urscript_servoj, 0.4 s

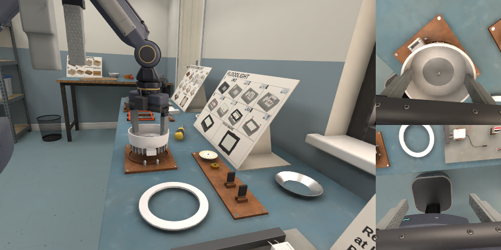R joints -24 13 6 108 -20 71 38, 363 -103 290, 0 0 -100, 0 -100 0, 110. L joints -11 43 -16 99 -15 39 58, 485 211 78, 0 0 -100, 73 -68 0, 94. Torso joints 530. Base. Camera 431 -374 293, 27 91 -31, 96 -27 6
servoj([-0.4238, 0.2253, 0.0971, 1.8782, -0.3435, 1.2388, 0.6661]) # right
rq_move(0) # right
servoj([-0.1927, 0.7509, -0.2852, 1.7274, -0.2539, 0.6885, 1.0036]) # left
rq_move(36) # left
set_torso([0.530])
set_base([0.000, 0.000, 0.0000])

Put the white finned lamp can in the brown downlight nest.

servoj([-0.4236, 0.2255, 0.0970, 1.8792, -0.3438, 1.2375, 0.6663]) # right
servoj([-0.1668, 0.7985, -0.2655, 1.7306, -0.2772, 0.6384, 1.0211]) # left
rq_move(23) # left
